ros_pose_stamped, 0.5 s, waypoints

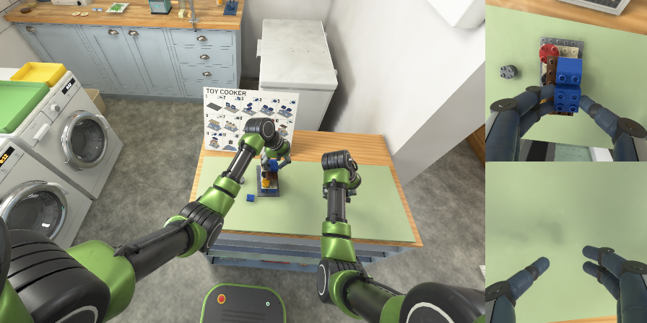R 522 -329 76, 0 0 -100, 4 100 0, 42, tips 0 -30 145, 12 29 146, -12 29 146. L 598 -77 140, 1 -1 -100, 10 -100 1, 28, tips 0 24 145, 12 -21 147, -12 -21 146. Base. Camera 106 5 884, 56 5 -83, 9 -100 0
right_pose: {position: {x: 0.5221, y: -0.3290, z: 0.0760}, orientation: {x: -0.021, y: -1.000, z: 0.000, w: 0.001}}
right_gripper: {position: 0.0423}
right_thumb: {thumb_x: 0.0000, thumb_y: -0.0304, thumb_z: 0.1453}
right_index: {index_x: 0.0115, index_y: 0.0293, index_z: 0.1463}
right_middle: {middle_x: -0.0115, middle_y: 0.0288, middle_z: 0.1465}
left_pose: {position: {x: 0.5982, y: -0.0768, z: 0.1395}, orientation: {x: 0.999, y: 0.048, z: 0.007, w: 0.003}}
left_gripper: {position: 0.0277}
left_thumb: {thumb_x: 0.0000, thumb_y: 0.0236, thumb_z: 0.1452}
left_index: {index_x: 0.0115, index_y: -0.0211, index_z: 0.1468}
left_middle: {middle_x: -0.0115, middle_y: -0.0212, middle_z: 0.1463}
base: {forward: 0.0000, left: 0.0000, turn_left: 0.000}

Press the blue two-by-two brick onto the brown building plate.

right_pose: {position: {x: 0.5221, y: -0.3288, z: 0.0761}, orientation: {x: -0.021, y: -1.000, z: 0.000, w: 0.001}}
right_gripper: {position: 0.0422}
right_thumb: {thumb_x: 0.0000, thumb_y: -0.0304, thumb_z: 0.1452}
right_index: {index_x: 0.0115, index_y: 0.0294, index_z: 0.1462}
right_middle: {middle_x: -0.0115, middle_y: 0.0291, middle_z: 0.1463}
left_pose: {position: {x: 0.5988, y: -0.0756, z: 0.1357}, orientation: {x: 0.999, y: 0.044, z: 0.006, w: 0.003}}
left_gripper: {position: 0.0127}
left_thumb: {thumb_x: 0.0000, thumb_y: 0.0174, thumb_z: 0.1436}
left_index: {index_x: 0.0115, index_y: -0.0160, index_z: 0.1450}
left_middle: {middle_x: -0.0115, middle_y: -0.0167, middle_z: 0.1450}
base: {forward: -0.0001, left: 0.0000, turn_left: 0.000}
